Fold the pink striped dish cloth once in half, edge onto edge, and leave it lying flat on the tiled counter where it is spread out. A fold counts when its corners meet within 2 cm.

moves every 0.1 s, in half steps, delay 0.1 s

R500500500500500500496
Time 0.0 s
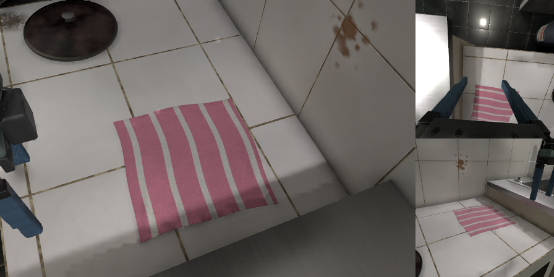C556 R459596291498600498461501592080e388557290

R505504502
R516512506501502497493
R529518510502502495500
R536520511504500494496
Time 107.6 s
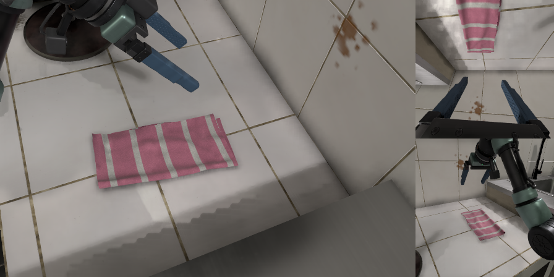C556 R501596344563576514478501598078e420606309

R500500500
hold
hold
hold
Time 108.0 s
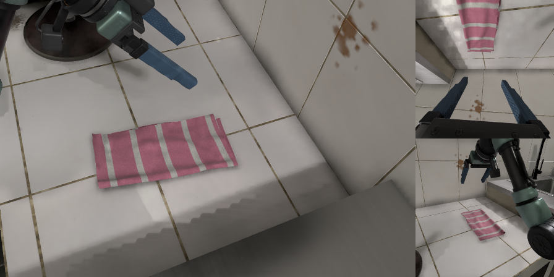C556 R501595344564576514478501598078e420606309

hold
hold
hold
hold
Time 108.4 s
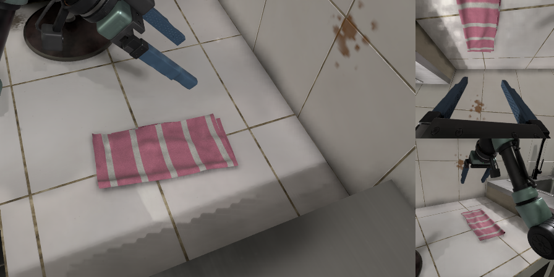C556 R501595344564576514478501598078e420606309

done
